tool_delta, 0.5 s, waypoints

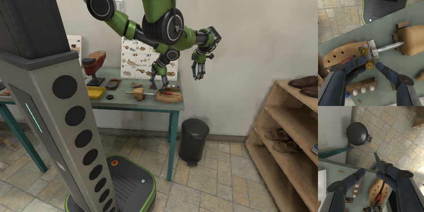R 230 348 840, 1 100 0, 28 -1 -96, 23, tips 0 -21 146, 12 19 146, -12 19 146. L 7 406 791, 0 100 0, -87 0 49, 20, tips 0 19 145, 12 -17 146, -12 -19 147. Base. Camera 1265, 1 56 83, 100 -2 0

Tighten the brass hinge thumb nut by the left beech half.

R500500500500500500499t500500500i500500500m500500500 L500499500500500437501t500500500i500500500m500499500 B500500500
